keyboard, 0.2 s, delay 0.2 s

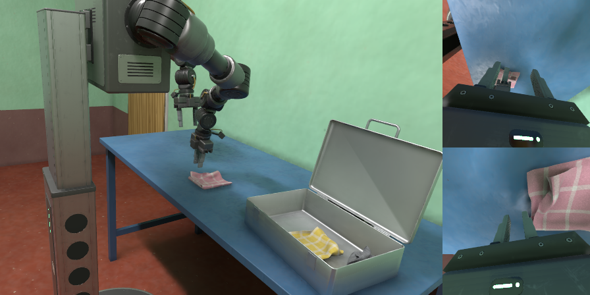R -62 488 1360, -10 98 15, 56 18 -81, 25. L -124 349 1484, 12 98 -16, 82 0 57, 64. Base. Camera 541, 2 29 96, 100 -8 0

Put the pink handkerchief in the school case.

R> d9 r21 s9 k1 z6 L> a2 w3 z6
